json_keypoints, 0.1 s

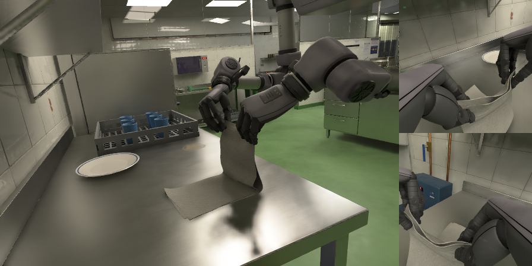R 398 -52 165, -1 47 -88, 96 24 12, 0, tips 15 31 123, 20 45 124, 5 45 125, -11 47 122, -28 48 109. L 380 59 165, 2 -47 -88, -97 21 -14, 0, tips 14 -37 126, 21 -52 126, 5 -51 126, -11 -47 121, -28 -48 110. Base. Camera 678 529 320, -33 -91 -25, -93 36 -10
{"right": {"points": [398.2, -108.4, 270.9, 388.0, -54.2, 163.9, 407.2, -49.4, 166.3], "thumb": [15.1, 31.0, 123.1], "index": [20.2, 45.3, 123.9], "middle": [5.0, 45.0, 124.7], "ring": [-10.8, 47.1, 121.8], "little": [-28.3, 48.3, 109.3]}, "left": {"points": [377.7, 115.8, 270.8, 370.5, 61.6, 163.5, 389.9, 57.4, 166.2], "thumb": [14.3, -37.4, 125.7], "index": [20.8, -51.8, 126.1], "middle": [5.0, -51.3, 126.3], "ring": [-10.8, -47.2, 121.4], "little": [-28.3, -48.4, 109.6]}, "base": [0.0, 0.0, 0.000]}

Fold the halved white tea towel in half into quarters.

{"right": {"points": [426.9, -107.9, 256.7, 411.4, -54.0, 150.2, 430.7, -49.2, 151.6], "thumb": [18.1, 59.6, 111.4], "index": [19.3, 29.1, 115.8], "middle": [5.0, 36.9, 119.8], "ring": [-11.2, 47.3, 121.8], "little": [-28.6, 49.1, 109.3]}, "left": {"points": [405.0, 117.6, 256.1, 392.3, 62.9, 149.6, 411.9, 58.4, 151.5], "thumb": [19.6, -76.4, 106.0], "index": [18.9, -28.5, 115.2], "middle": [5.0, -39.9, 120.0], "ring": [-10.9, -42.9, 119.4], "little": [-28.8, -49.2, 109.6]}}
